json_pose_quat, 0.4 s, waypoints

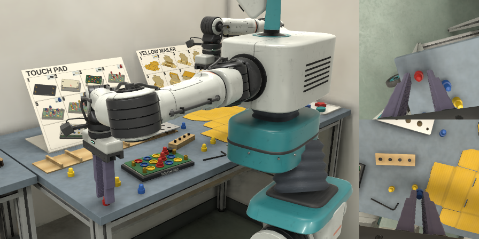R 358 -138 975, 0 0 -100, 0 -100 0, 12. L 301 409 846, 0 0 -100, 97 -23 0, 34. Base. Camera -446 1027 1354, 60 -74 -30, -78 -63 0
{"right": {"position": [0.358, -0.138, 0.975], "rotation": [0.002, 1.000, -0.002, 0.001], "gripper": 0.012}, "left": {"position": [0.301, 0.409, 0.846], "rotation": [0.001, -0.785, -0.619, 0.000], "gripper": 0.034}, "base": [0.000, 0.000, 0.000]}

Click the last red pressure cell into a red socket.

{"right": {"position": [0.357, -0.139, 0.976], "rotation": [0.001, 1.000, -0.007, 0.000], "gripper": 0.000}, "left": {"position": [0.300, 0.409, 0.847], "rotation": [-0.001, -0.784, -0.621, -0.001], "gripper": 0.000}}
